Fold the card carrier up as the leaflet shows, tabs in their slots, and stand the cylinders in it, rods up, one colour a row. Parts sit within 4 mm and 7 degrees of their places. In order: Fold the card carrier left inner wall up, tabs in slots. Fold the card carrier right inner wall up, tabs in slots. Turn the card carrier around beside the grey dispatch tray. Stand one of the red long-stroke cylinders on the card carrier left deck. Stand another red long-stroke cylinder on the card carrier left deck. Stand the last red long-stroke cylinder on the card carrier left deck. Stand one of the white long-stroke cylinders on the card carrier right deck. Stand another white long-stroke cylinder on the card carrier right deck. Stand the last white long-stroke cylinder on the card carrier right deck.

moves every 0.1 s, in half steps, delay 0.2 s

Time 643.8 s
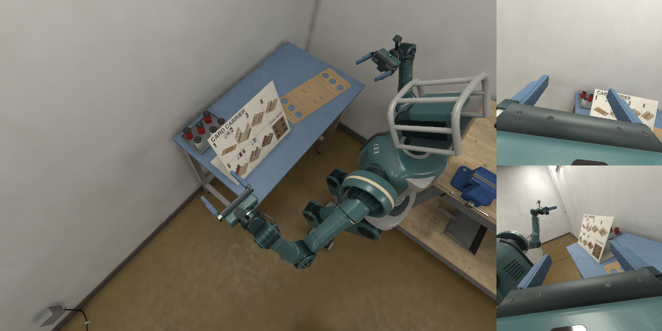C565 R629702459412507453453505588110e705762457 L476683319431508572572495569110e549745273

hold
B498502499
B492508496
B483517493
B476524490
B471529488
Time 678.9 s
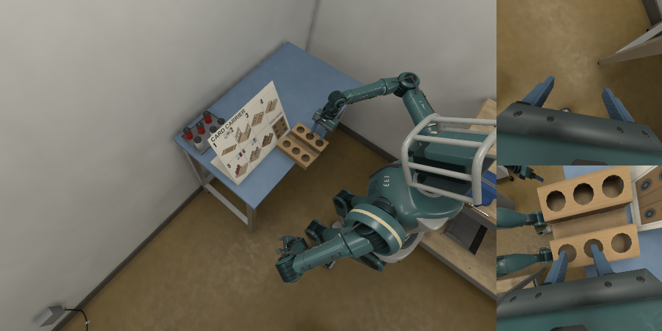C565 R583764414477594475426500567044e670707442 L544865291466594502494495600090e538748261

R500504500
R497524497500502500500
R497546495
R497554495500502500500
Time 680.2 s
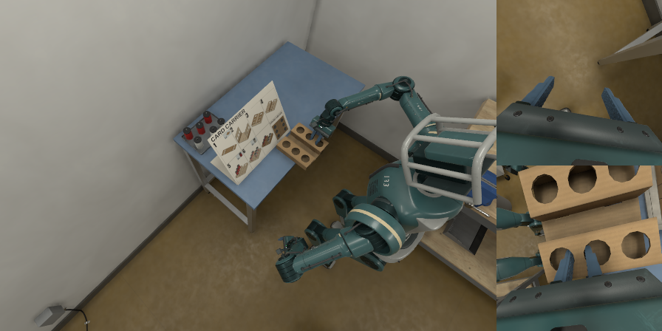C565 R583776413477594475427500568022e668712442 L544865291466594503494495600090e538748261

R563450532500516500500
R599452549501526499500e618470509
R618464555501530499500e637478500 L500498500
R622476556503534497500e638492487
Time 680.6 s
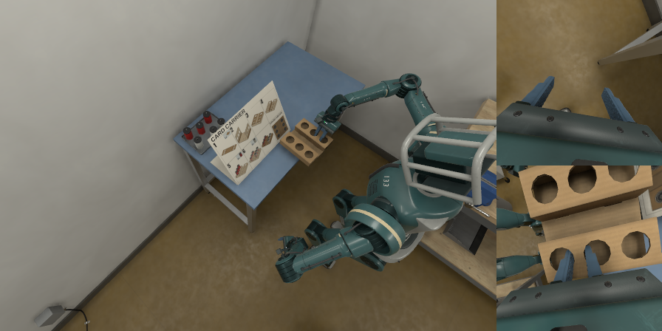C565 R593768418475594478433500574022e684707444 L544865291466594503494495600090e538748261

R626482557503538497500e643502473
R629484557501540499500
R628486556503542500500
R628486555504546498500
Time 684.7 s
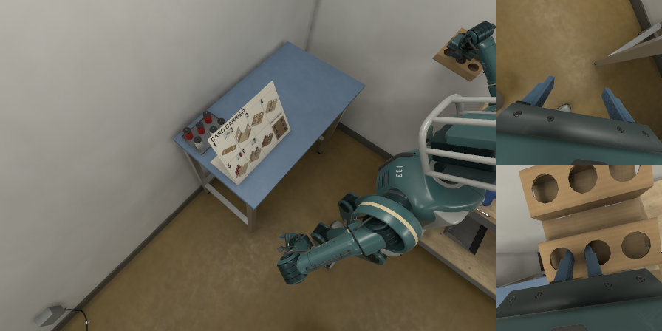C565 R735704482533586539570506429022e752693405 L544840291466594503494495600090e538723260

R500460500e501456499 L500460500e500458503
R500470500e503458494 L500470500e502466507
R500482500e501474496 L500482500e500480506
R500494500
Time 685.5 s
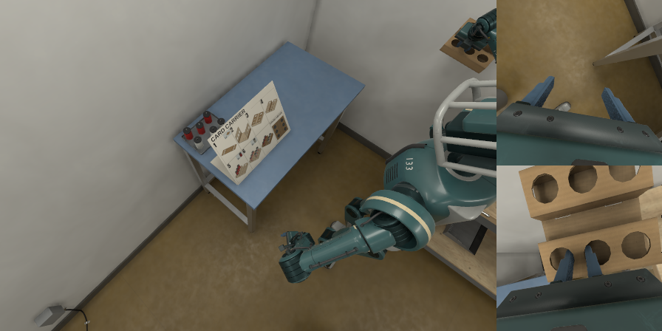C565 R735695482533586539570506429022e752683404 L544831291466594503494495600090e538713261

hold
B500502500
L500500500 B501504500
R499498499 B501506500
B501507501
B502509501
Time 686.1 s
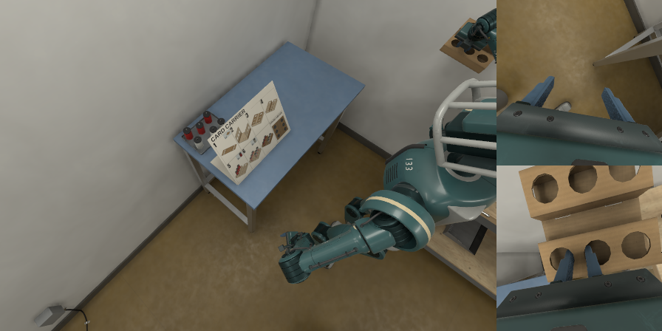C565 R735695481532586539570506429022e751683404 L543830290466594503494495600090e537713261

B502512501
B503514501
B503516501
B503517501
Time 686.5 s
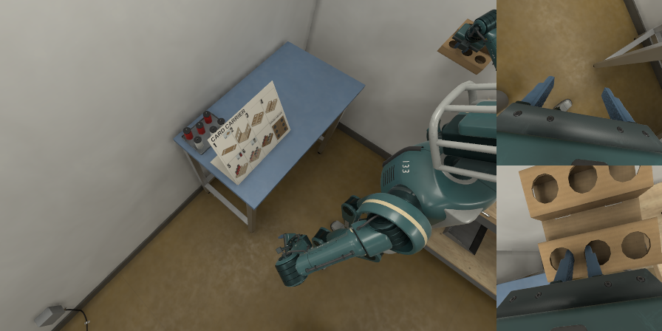C565 R731695480532586539570506429022e748683402 L540830288466594502494495600090e534713258

B503519501
B504520501
B504522501
B504524501
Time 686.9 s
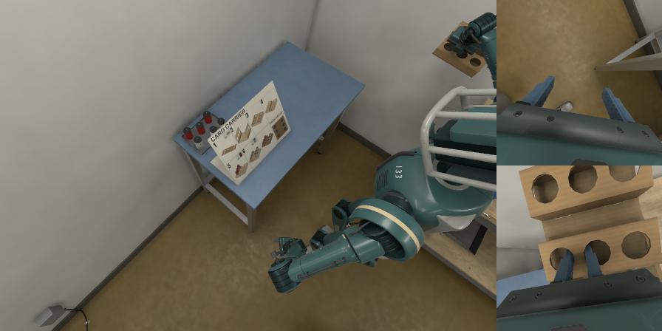C565 R723694475532586539570506429022e739683397 L533831282466594502494495600090e526713252

B505526502
B505528502
B505529502
B505530502
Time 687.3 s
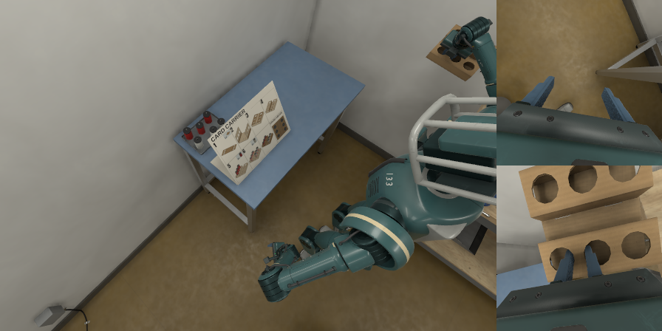C565 R713694469532586539571506430022e730683391 L524830276466594502493495600090e517713245

B506531502
B506533502
B506534502
B506535502
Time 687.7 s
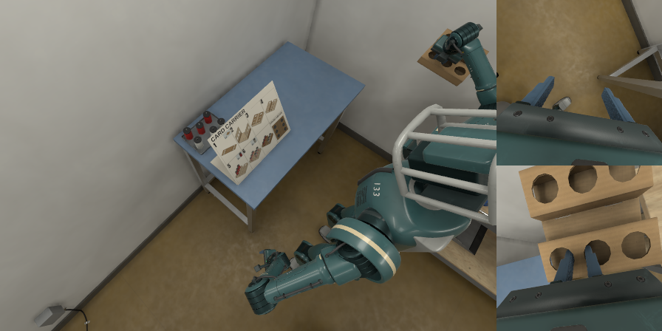C565 R701694462532586540571506430022e718683384 L513830268466594502493495600090e506713237

B507536502
B507537502
B507537502
B507538502
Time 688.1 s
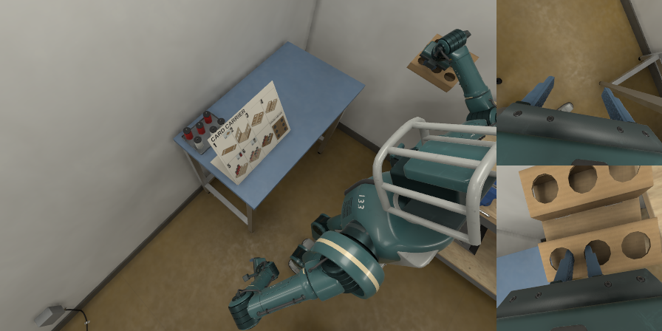C565 R687694453532586540572506430022e704683375 L500830258466594502492495600090e493713227

B507539503
B507540503
B507540502
B507540502
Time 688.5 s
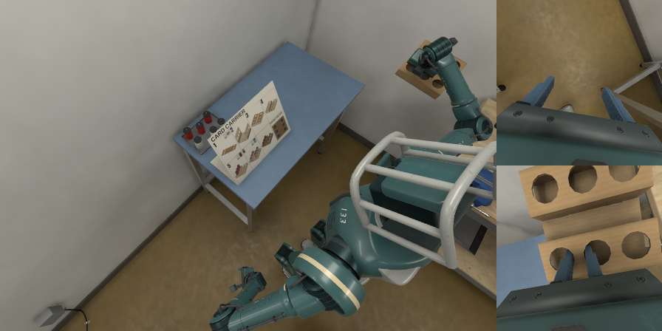C565 R674694445531586540572506431022e693683368 L488830249466594502492495600090e483713219

B507540503
B508541503
B508541502
B507541502
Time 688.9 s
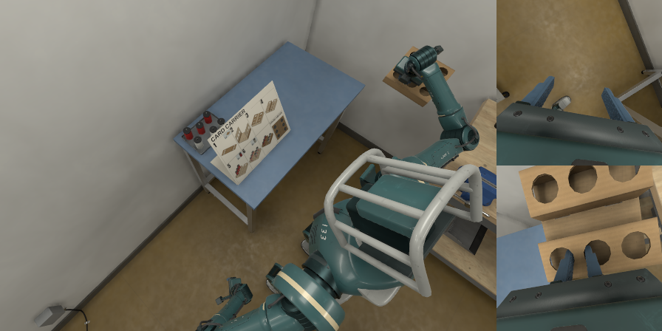C565 R657694434531586540573506432022e674683356 L473830236466594501491495599090e466713205

B507541503
B507541503
B508541502
B507540502
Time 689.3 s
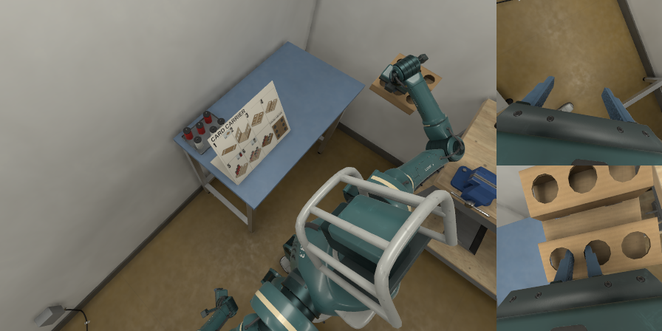C565 R643694426531586541573506432022e663683349 L460830226466594501490495599090e455713196

B507539502
B507539503
B507538503
B507537502
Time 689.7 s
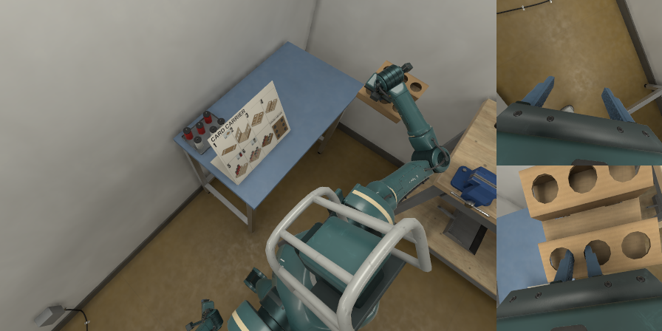C565 R625694414530586541574506432022e644683337 L444830213466594501489495599090e438713182

B507536502
B506536502
B506535502
B506533502
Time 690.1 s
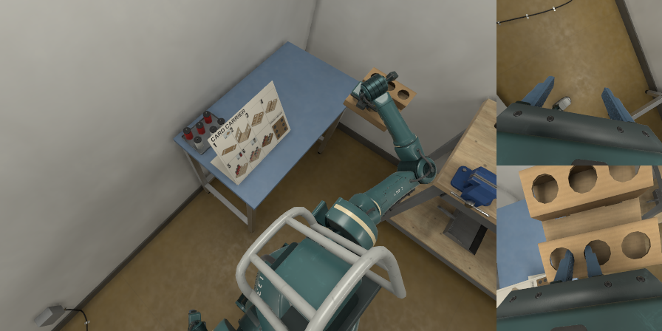C565 R611694405530586541574506433022e631683328 L431830203466594501489495599090e426713172

B506531502
B506531502
B505529502
B505528502
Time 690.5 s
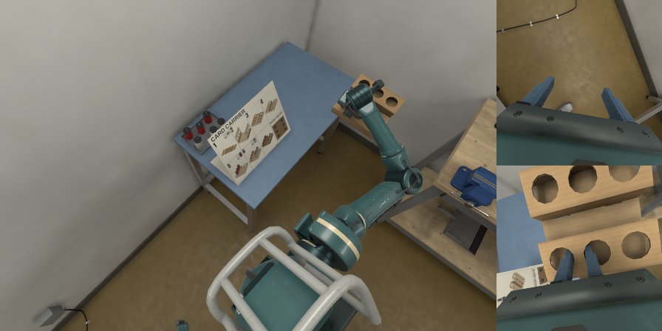C565 R598694397530586541574506433022e619683320 L420831193466594500488495599090e415713163

B505526501
B505525501
B504523502
B503521502
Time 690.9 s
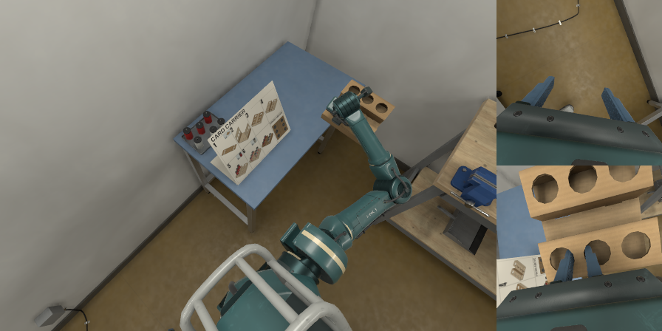C565 R588694390530586541575506434022e609683313 L411831186466594500487495599090e406713155

B503520501
B503518501
B503516501
B503514501
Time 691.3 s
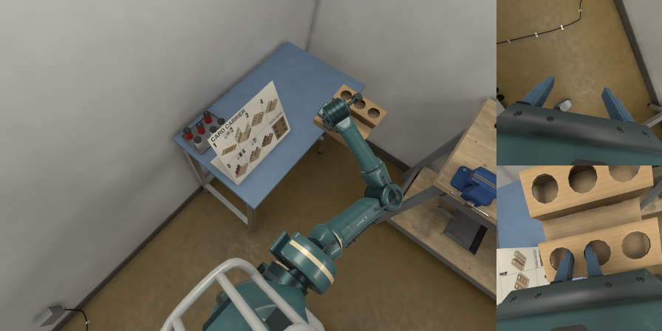C565 R580694384530586541575506434022e602683308 L403830179466594500487495599090e399713149

B503512500
B502510500
B501509501
B501507501
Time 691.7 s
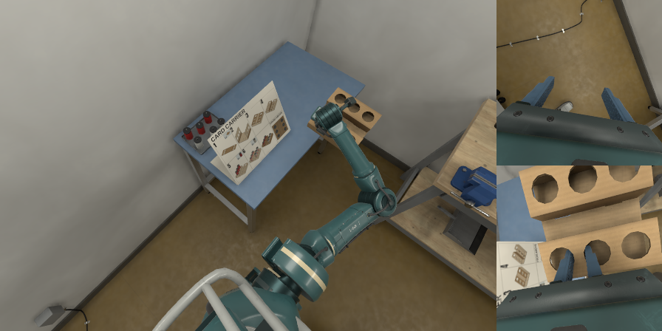C565 R575694381530586542575506434022e598683304 L399831176466594500487495599090e395713145

B501504500
B501502500
B502501500
B506500500
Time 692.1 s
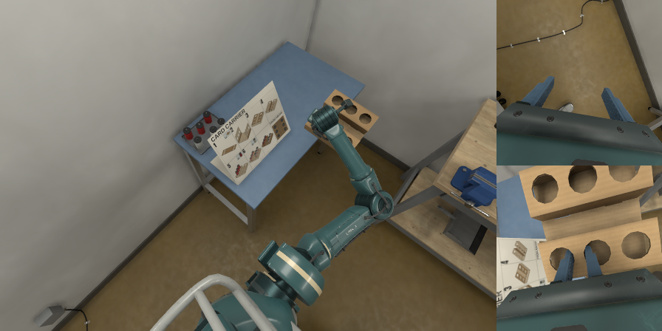C565 R573694379530586542575506434022e596683303 L397831174466594500487495599090e393713144

B514500500
B523500500
B532500500
B539500500
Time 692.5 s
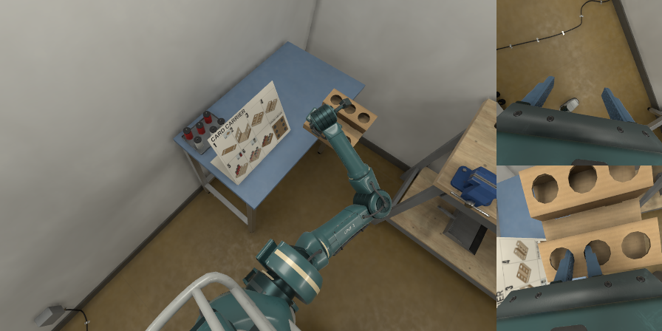C565 R570694381529586542575506434022e592683307 L394830176466594500487495599090e389713147

B546500500
B552501500
B557501500
B560500501
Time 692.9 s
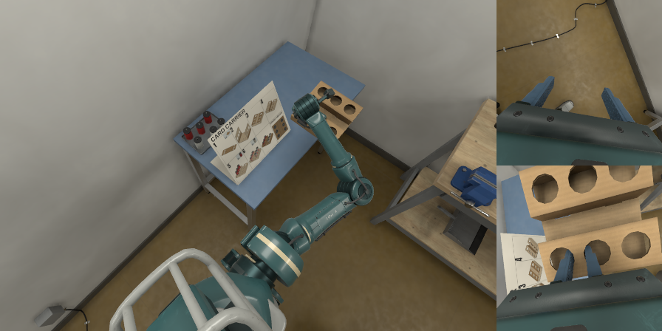C565 R557694393529586542575506434022e577683320 L380830188466594500487495599090e374713160

B565500501
B569500500
B570500500
B572500500
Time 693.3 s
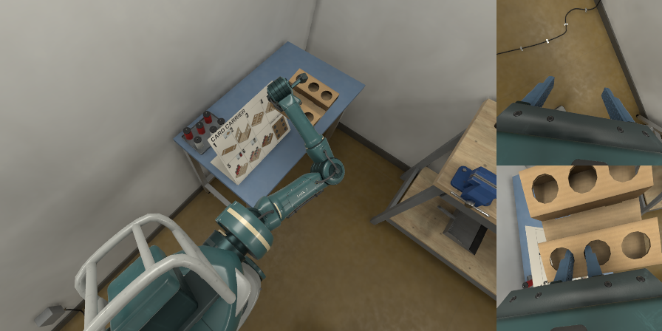C565 R536694411529586542575506435022e556683338 L360830206466594500487495599090e354713178

B571500500
B570500500
B567500500
B565500500
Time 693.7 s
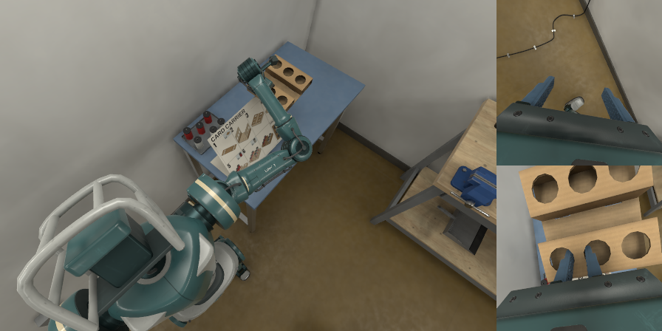C565 R512694432529586542575506435022e533683358 L337831226466594500487495599090e331713199

B561500500
B556500501
B551500501
B544500500
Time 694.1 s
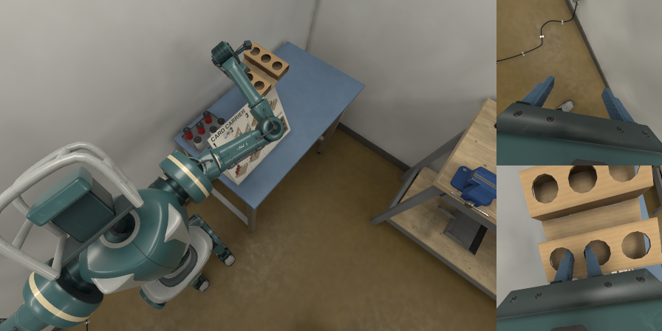C565 R494694448530586541575506435022e517683372 L318831242466594500487495599090e315713212

B538500500
B530500500
B522500500
B514500500
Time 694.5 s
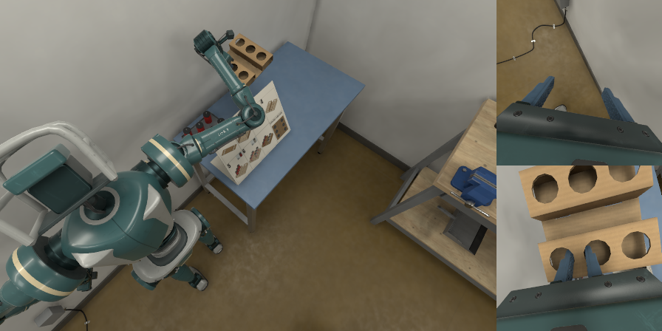C565 R477694462529586542575506435022e500683387 L302831256466594500486495599090e298713227

hold
hold
hold
hold
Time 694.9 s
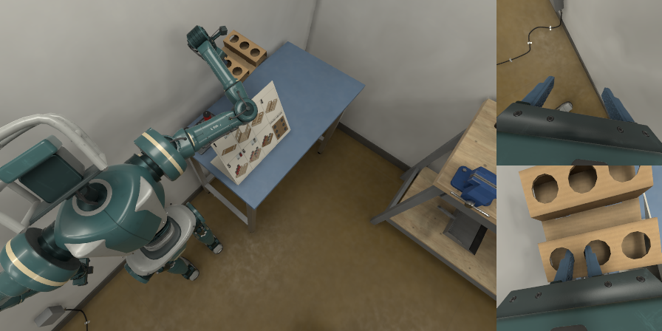C565 R473694466529586541575506435022e497683390 L298831260466594500486495599090e295713230

hold
E499500
E485501
E459502
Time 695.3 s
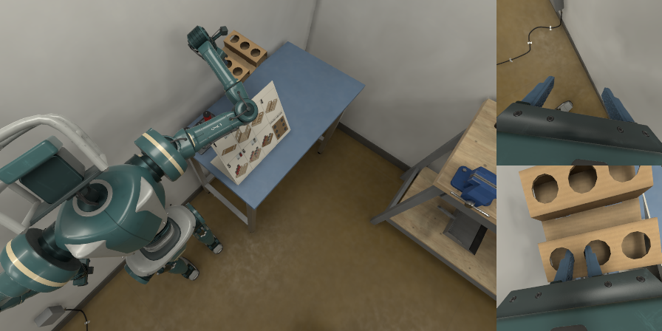C565 R474694466529586542575506435022e497683390 L299831260466594500486495599090e295713230

E425503
E393504
E370504
E359505
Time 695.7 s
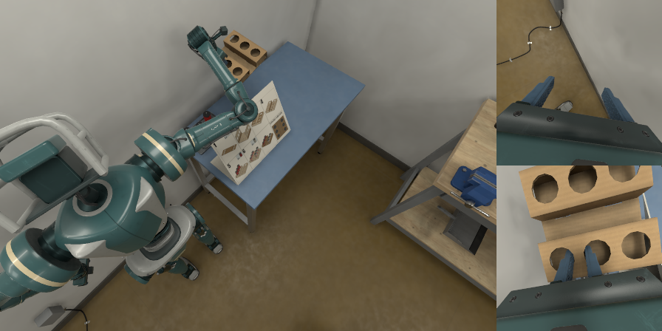C565 R474694466529586542575506435022e497683390 L298831260466594500486495599090e295713230

E364505
E382504
E413503
E449502
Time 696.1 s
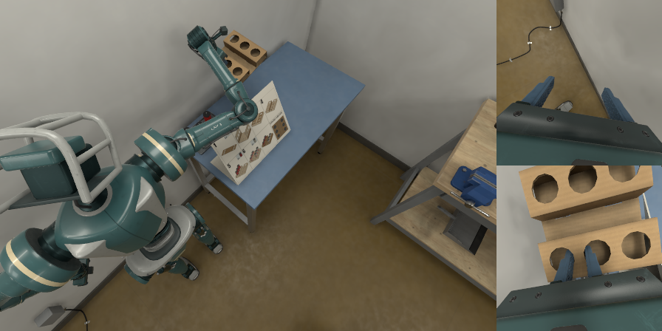C565 R474694466529586542575506435022e497683390 L298831260466594500486495599090e295713230

hold
hold
hold
hold
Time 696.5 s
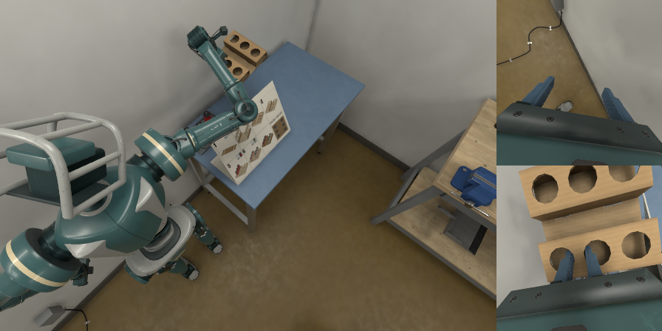C565 R474694466529586542575506435022e497683390 L298831260466594500486495599090e295713230

hold
hold
R495522505498502500500
R490548512497504503500
R486580519493506506500
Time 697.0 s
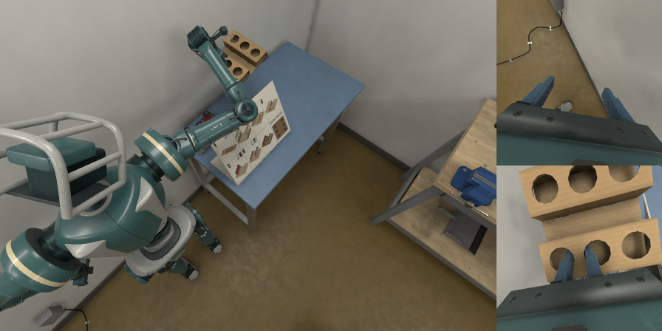C565 R474695466529586542575506435022e497683390 L298831260466594500486495599090e295713230

R486606519491508508500
R487618517491508508500e497506503
R490620510490506508500
R491622504490504508500
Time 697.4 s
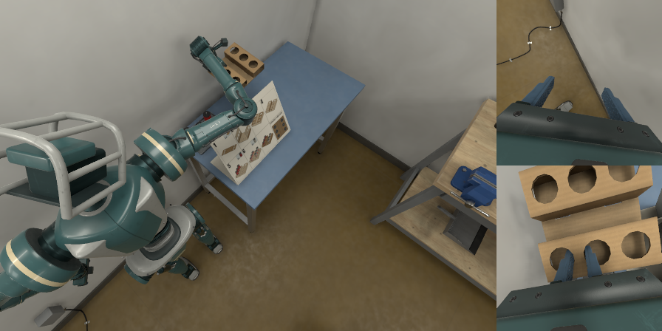C565 R471717470528590534571505430022e497683390 L298830260466594500486495599090e295713230

R493624497489502506500
R494620491489498506500e494500510
R497622486487494507500e492502510
R497620484489492506500e487500517
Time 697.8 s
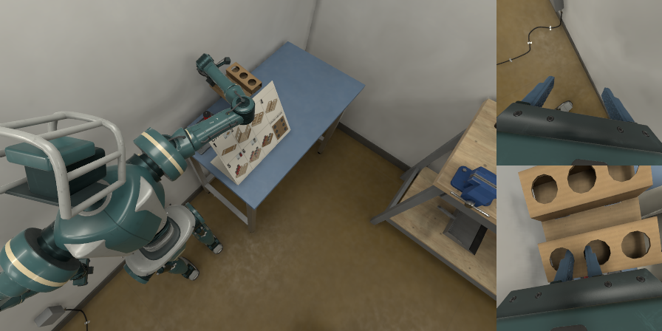C565 R469744470523594526570503428022e495682392 L299831260466594500486495599090e295713230

R495616487493490506500e482498520
R500600490497492503500
R499578496
R499556496
